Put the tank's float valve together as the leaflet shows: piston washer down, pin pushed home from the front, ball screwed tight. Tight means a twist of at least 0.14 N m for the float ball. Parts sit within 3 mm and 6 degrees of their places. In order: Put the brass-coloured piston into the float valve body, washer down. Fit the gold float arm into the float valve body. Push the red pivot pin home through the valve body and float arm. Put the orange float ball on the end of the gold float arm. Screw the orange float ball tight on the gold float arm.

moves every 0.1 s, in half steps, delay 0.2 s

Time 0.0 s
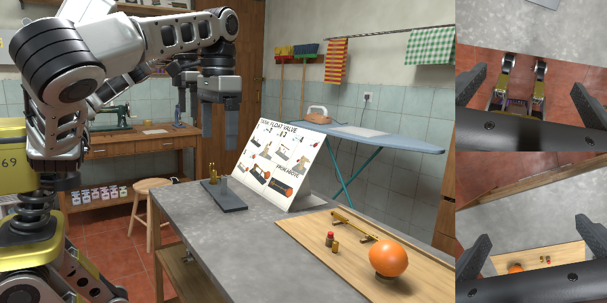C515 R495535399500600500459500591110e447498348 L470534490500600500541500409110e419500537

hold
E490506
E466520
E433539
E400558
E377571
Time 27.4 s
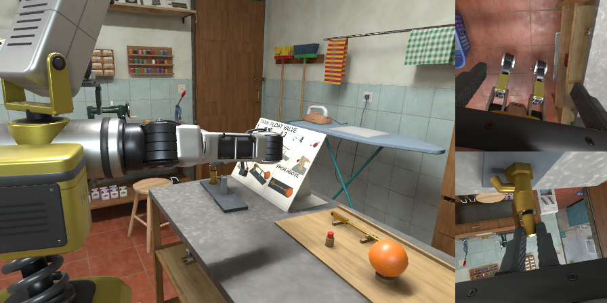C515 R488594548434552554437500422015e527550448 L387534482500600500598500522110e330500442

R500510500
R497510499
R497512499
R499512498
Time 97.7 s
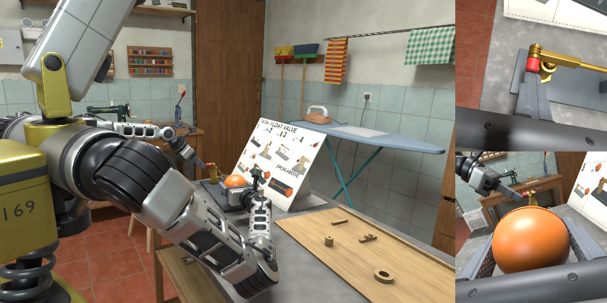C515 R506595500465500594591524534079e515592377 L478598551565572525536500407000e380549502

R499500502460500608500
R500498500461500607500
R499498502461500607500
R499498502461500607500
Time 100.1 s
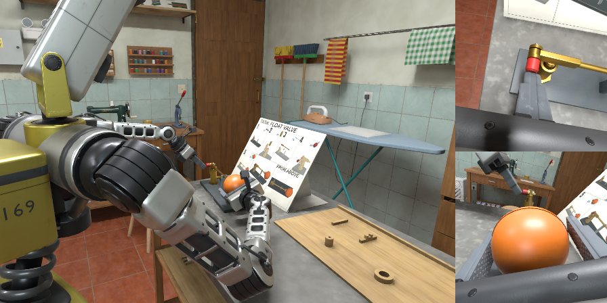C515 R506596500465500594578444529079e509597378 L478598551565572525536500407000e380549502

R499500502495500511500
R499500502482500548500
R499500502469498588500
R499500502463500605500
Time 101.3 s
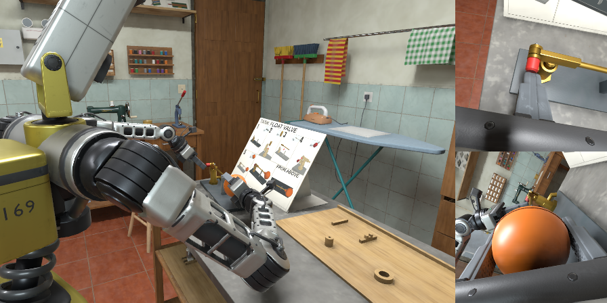C515 R506595500465500594543589516079e519588377 L478598551565572525536500407000e380549502

R499498502465500597500
R499500502478498560500
hold
hold
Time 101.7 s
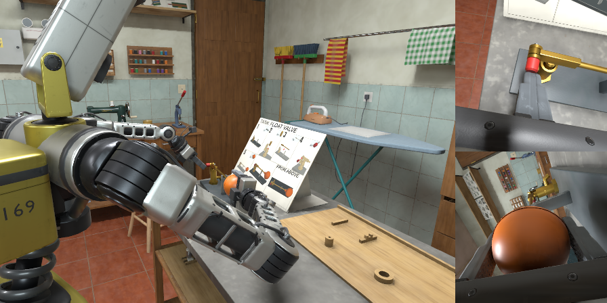C515 R506596500465500594473596489079e522584378 L478598550565572525536500407000e380549502

R499500502501500498509
hold
hold
R501500498511500473500
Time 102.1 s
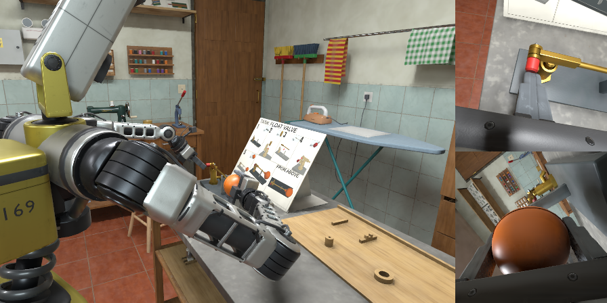C515 R505595501465500593470595488088e522584378 L478598550565572525536500407000e380549502

R501500498526500430500
R500500500536500401500
R500500500539500393500e486518500
R502502501540500392500
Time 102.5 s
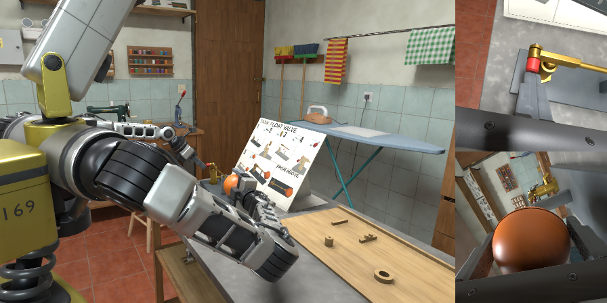C515 R506595501465500594492600497088e521585378 L478598550565572525536500407000e380549502

R502500501540500392500
R500500500540500394500
R500498500540500394500
R498502499540500392500
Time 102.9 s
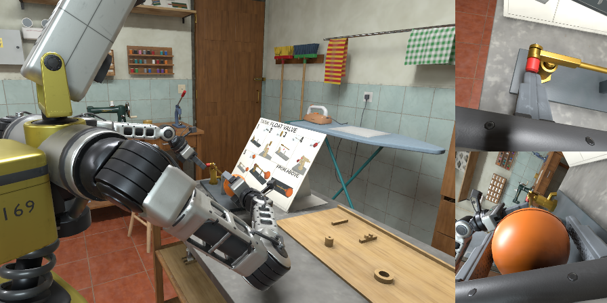C515 R506595501465500594572564527088e516591378 L478598550565572525536500407000e380549502

R498500499540500392500
R500500500539500393500
R500500500539500393489
R500500500529500421500
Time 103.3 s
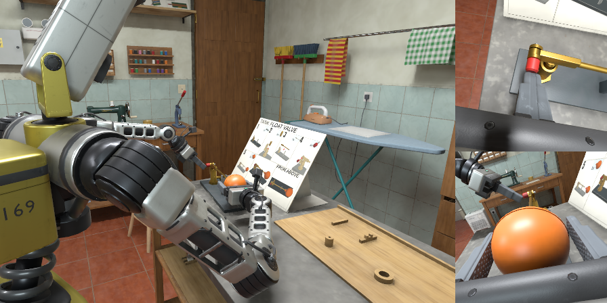C515 R506595500465500594594496535088e512594378 L478598550565572525536500407000e380549502

R500500500516500462500
R499500502504500491500
hold
R500500500490500529500
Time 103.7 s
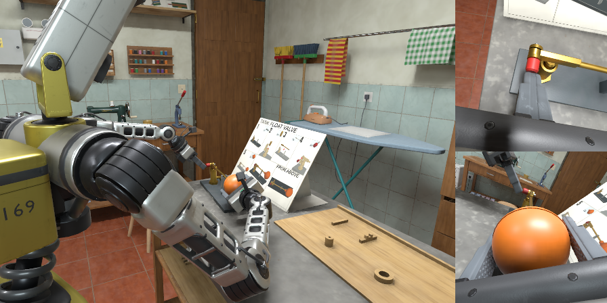C515 R506596500465500594575440528079e508597379 L478598550565572525536500407000e380549502

R499500502473500571500e519486496
R500500500464500599500
R502500501461500607500
R502500501460500608500
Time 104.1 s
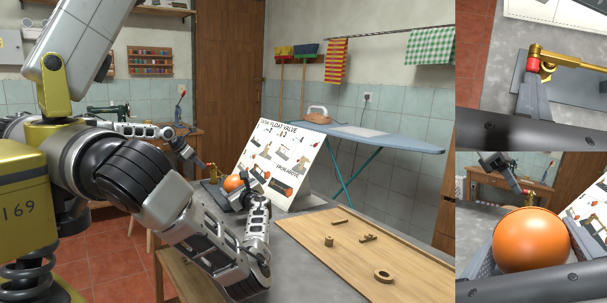C515 R506596500465500594587462532079e510596378 L478598550565572525536500407000e380549502

R502500501460500608500
R500500500460500608500
R500500500460500608500
R500500500460500608500
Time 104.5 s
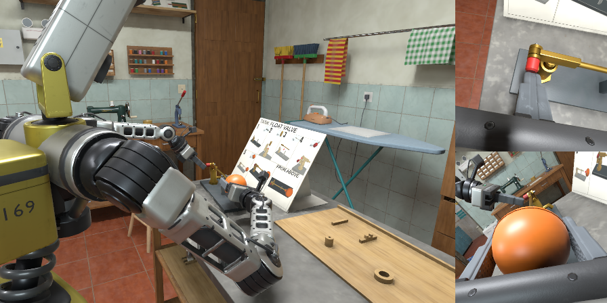C515 R506595501465500594579553530079e516591378 L478598550565572525536500407000e380549502

R500500500460500606500
R500500500460500606500
R500500500461500607500
R500500500471500582500
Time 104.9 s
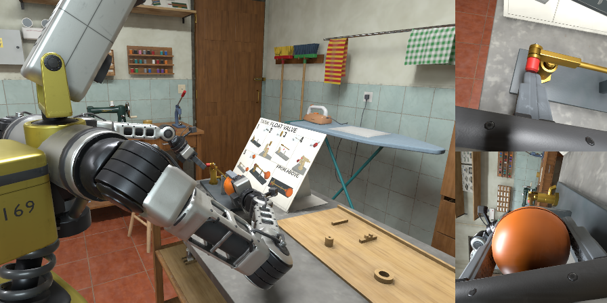C515 R506596501465500594515599505079e520586378 L478598550565572525536500407000e380549502

R500500500486500539500
hold
hold
R500500500501500498509
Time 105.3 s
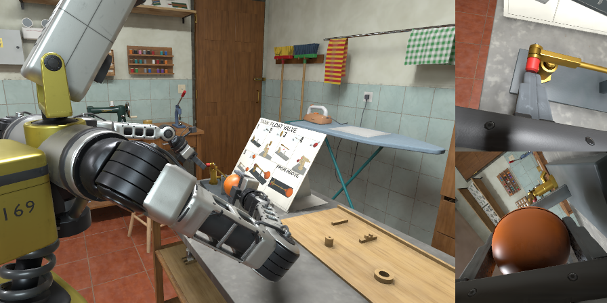C515 R506596501465500594469594488079e522584378 L478598551565572525536500407000e380549502

hold
hold
hold
R500500500504500491500
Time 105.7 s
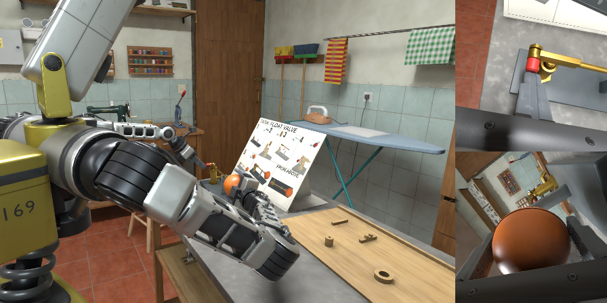C515 R506596501465500594469594488088e521584378 L478598550565572525536500407000e380549502

R500500500518500452500
R500500500531500412500
R497500501537500395500e488514499
R497500501540500392500
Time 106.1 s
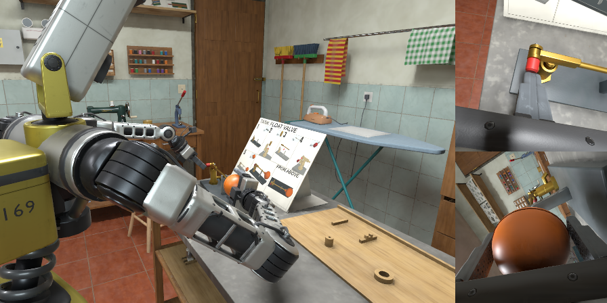C515 R506596501465500594492600497088e520586378 L478598550565572525536500407000e380549502

R500500500540500392500
R500500500539500393500
R500500500539500393500
R500500500540500392500
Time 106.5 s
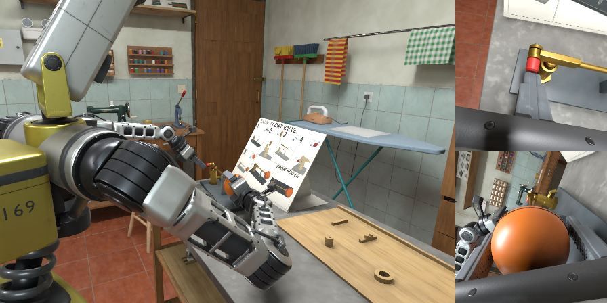C515 R506596501465500594565572524088e516590378 L478598550565572525536500407000e380549502

R500498500540498392500
R500500500539500393500
R500502500540500394500
R500500500536500404489
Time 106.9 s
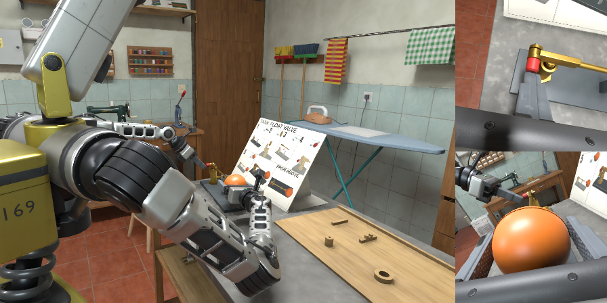C515 R506595501465500594594496535088e512595378 L478598550565572525536500407000e380549502

R502500501522500440500
hold
hold
R500500500497500512500
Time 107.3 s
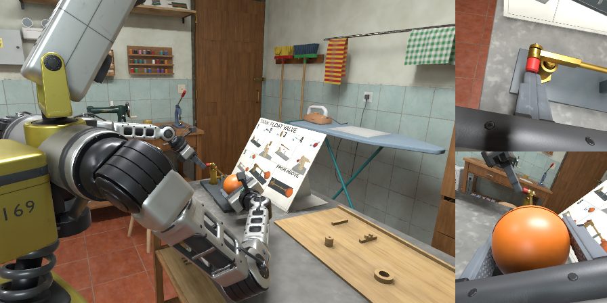C515 R506596501465500594575440528079e509597379 L478598550565572525536500407000e380549502

R499500502484500549500
R499498502468500587500
R499498502461500604500
R500498500460500608500
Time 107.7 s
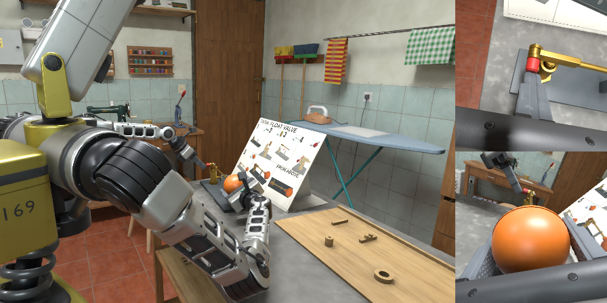C515 R506596501465500594583454531079e509597379 L478598550565572525536500407000e380549502

R500500500460500608500
R500500500460500608500e526476498
R500500500460500608500
R500500500460500608500
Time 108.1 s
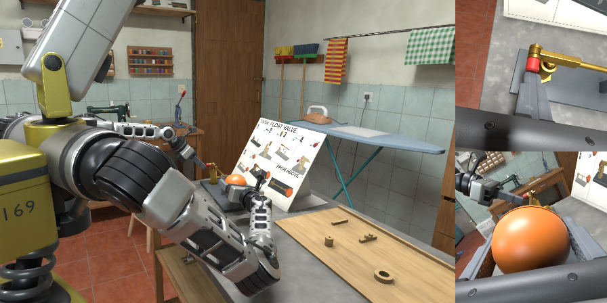C515 R506595501465500594588534533079e514593378 L478598551565572525536500407000e380549502

R500500500461500607500
R500498500461500607500
R500498500461500607500
R500498500464500596500
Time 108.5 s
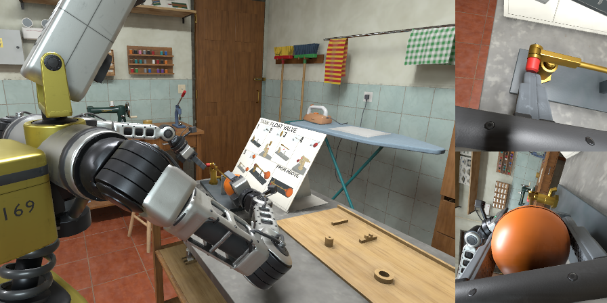C515 R506596501465500594525596509079e519587378 L478598551565572525536500407000e380549502

R500500500478500560500
hold
hold
R500500500500500500509
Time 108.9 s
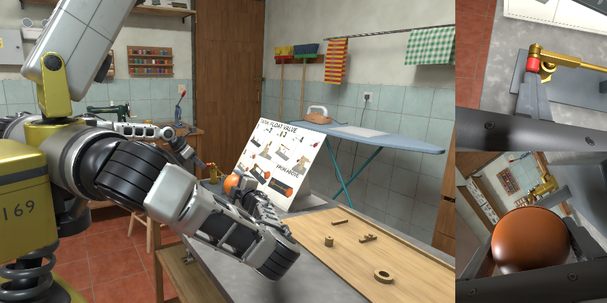C515 R506596501465500594469594488079e522584378 L478598550565572525536500407000e380549502

hold
R500500500501500498500
R500500500510500471500
R500500500527500429500
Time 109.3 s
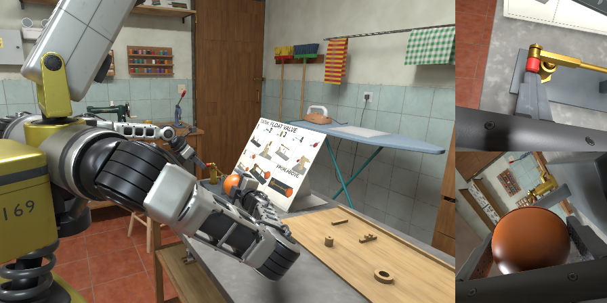C515 R506595501465500594469594488088e522584378 L478598550565572525536500407000e380549502

R500500500537500399500
R500502500541500390500
R500500500539500389500
R500502500539500389489
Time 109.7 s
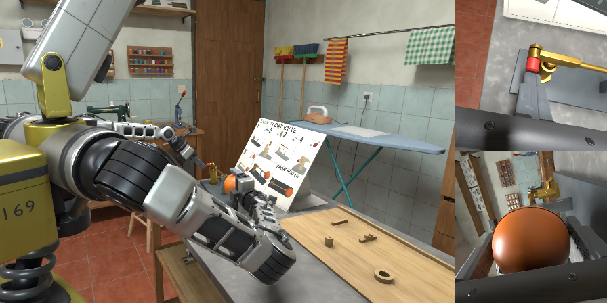C515 R506595501465500594513599505088e520587378 L478598550565572525536500407000e380549502

R498500499531500419500
R500502500513500463500
R500500500504500491500
hold
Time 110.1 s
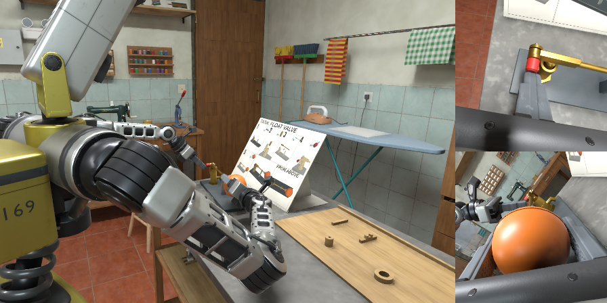C515 R506596501465500594576558528079e515591378 L478598550565572525536500407000e380549502

R500500500490500529500
R500500500472500573500
R500500500462500602500
R502500501459500610500
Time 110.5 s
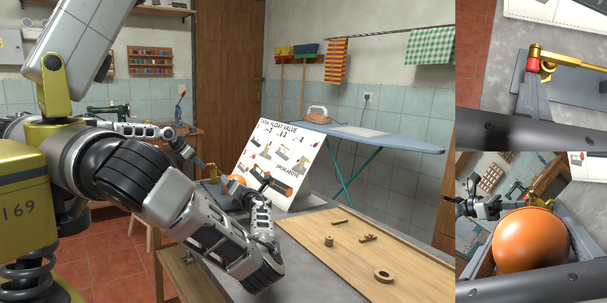C515 R506596501465500594568569525079e517590378 L478598550565572525536500407000e380549502

R502498501461500611500
R499498502461500611497
R500498500470500584500
R500500500513500463500
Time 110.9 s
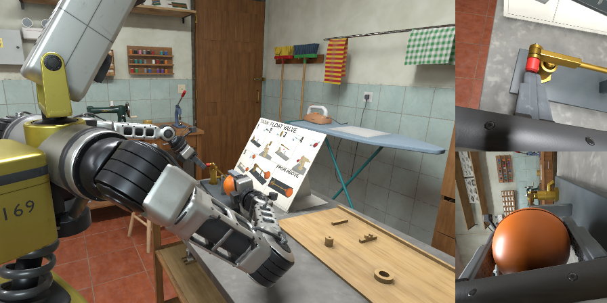C515 R506596501465500594506600502080e519587378 L478598550565572525536500407000e380549502

hold
hold
hold
hold
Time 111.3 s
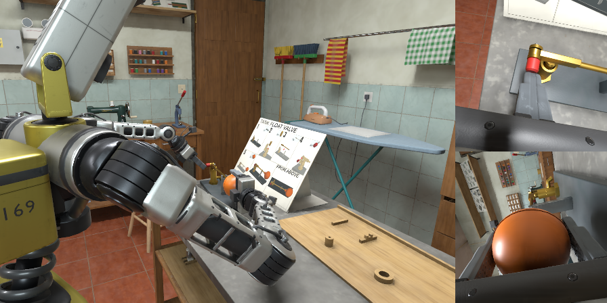C515 R506595501465500594502600501079e520587378 L478598550565572525536500407000e380549502

hold
R500500500494500515500
R500500500488500533500
R501500498486500534500
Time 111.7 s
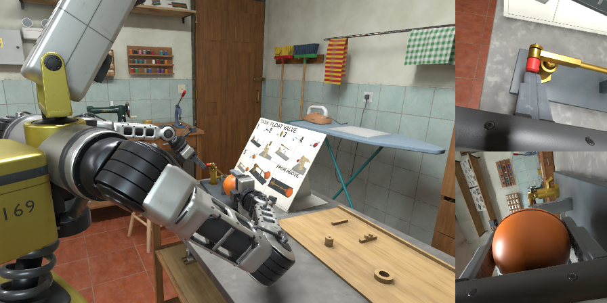C515 R506596501465500594498600499079e520587378 L478598550565572525536500407000e380549502

R500500500490500529500
R500500500493500517500
hold
hold
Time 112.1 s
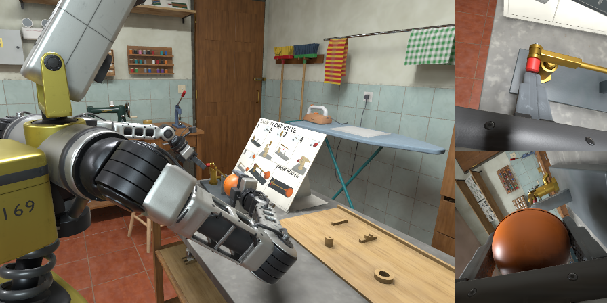C515 R506596501465500594478597492079e521585378 L478598550565572525536500407000e380549502

hold
R500500500497500508500
R500500500495500514500
R500500500495500514500
R500500500497500512500
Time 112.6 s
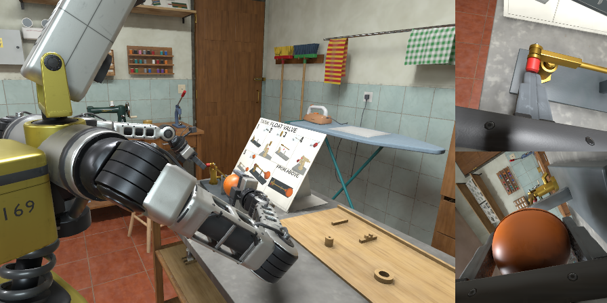C515 R506596501465500594473596490079e521585378 L478598550565572525536500407000e380549502

R500500500497500508500
hold
hold
R500500500499500502525
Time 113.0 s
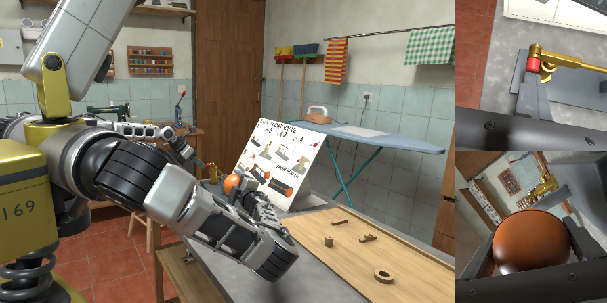C515 R506596501465500594469594489079e521585378 L478598550565572525536500407000e380549502

hold
hold
hold
R501500496 L497500498
R509500472 L475498490
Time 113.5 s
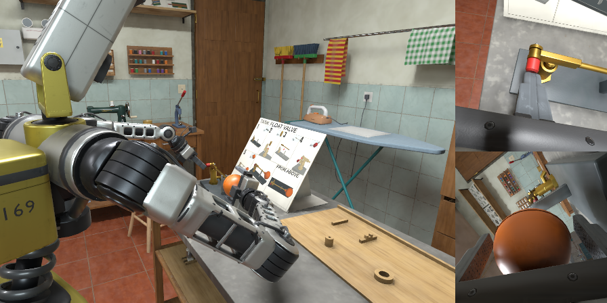C515 R506596501465500594468594488104e521585378 L478598550565572525536500407000e380549502

R519500447 L452492482500500500540
R522498435 L437468479500500500540
R520496434 L440446478500500500540
R517492429501498498500 L461432486500500500517
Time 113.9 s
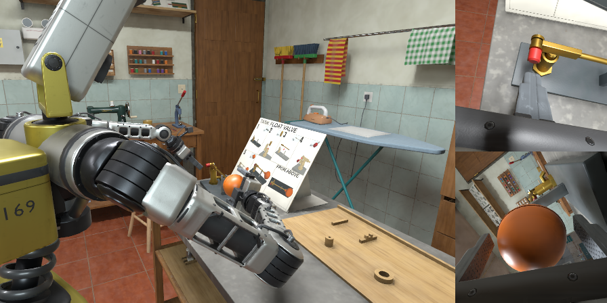C515 R508595493465500594468594488104e524584369 L471597548565572525536500407018e369547502

R508486421503498495500 L483434493
R492468412505500489500 L498458499
R478448415507500483500 L500484500
R486438464510500471500
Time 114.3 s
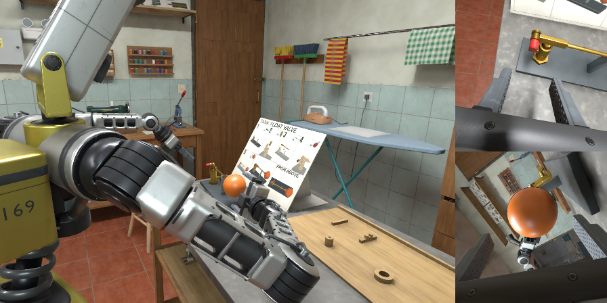C515 R511593477465500594471595489104e526581352 L464583545565571526536500407050e363542502

R504442522515500464500
R522466561512498472500
R527492567507500483500
R518502541503500492500
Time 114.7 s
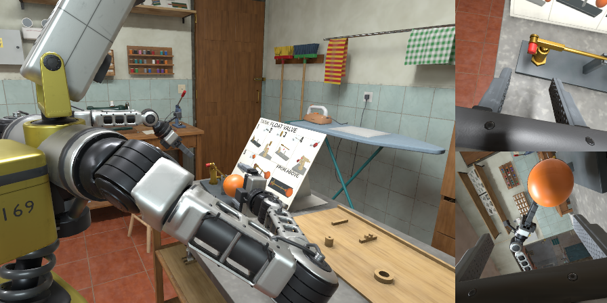C515 R510581473465500594492600497104e529576352 L464583545565572525536500407050e363542502

R505502513
R502500501
hold
R502498497
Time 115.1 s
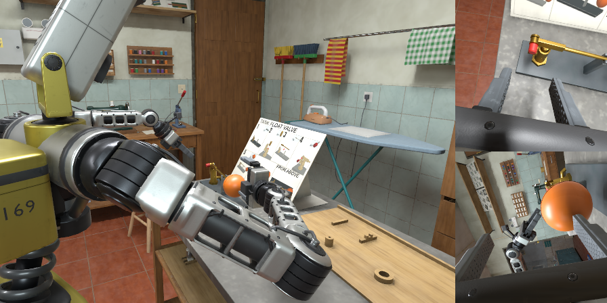C515 R513581481465500594497600499104e529577357 L464583545565572525536500407050e363542502

R510488471
R518476445
R523472434
R522474440
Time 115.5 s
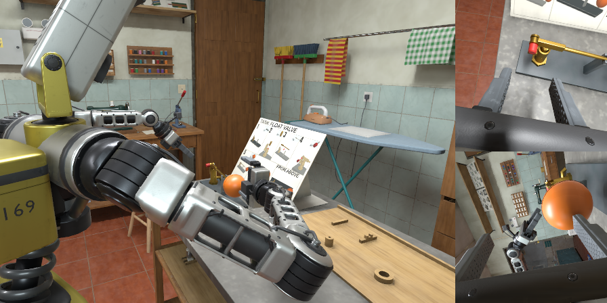C515 R515579477465500594497600499104e530574351 L464583545565572525536500407050e363542502

R513484463
hold
hold
R499500502
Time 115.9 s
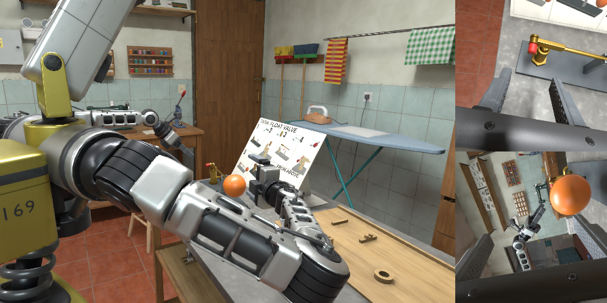C515 R518575466465500594497600499104e530570343 L464583545565572525536500407050e363542502

hold
hold
R500500500
hold
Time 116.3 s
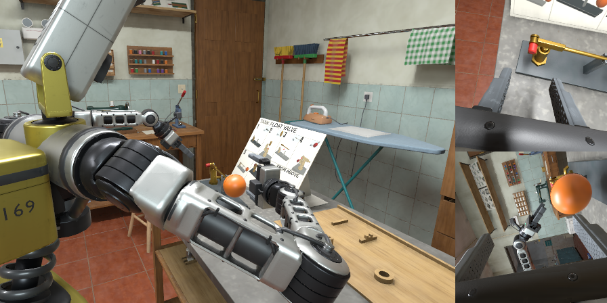C515 R518575467465500594497600499104e530571344 L464583545565572525536500407050e363542502

hold
hold
hold
hold
